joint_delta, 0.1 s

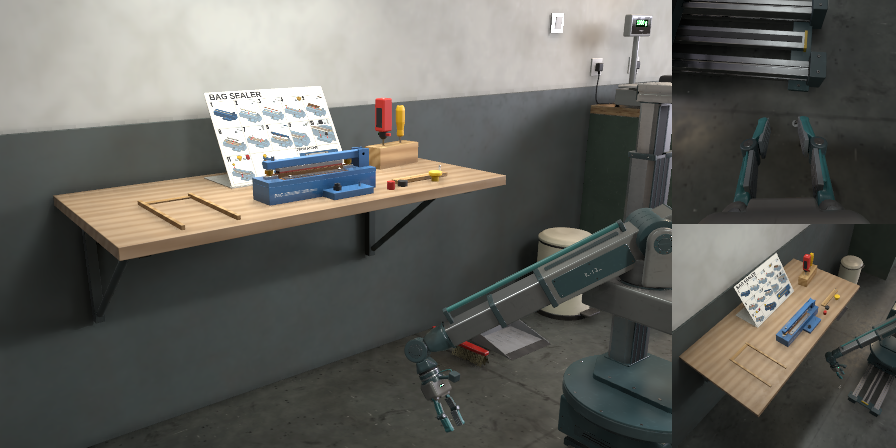R joints 42 59 129 129 24 -89 35, 494 -270 171, -7 61 -79, 99 12 0, 36. Torso joints 230. Base. Camera 1687 866 1227, -55 -79 -27, -82 58 -1

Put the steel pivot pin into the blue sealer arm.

R532467511511576507538500 B500500500
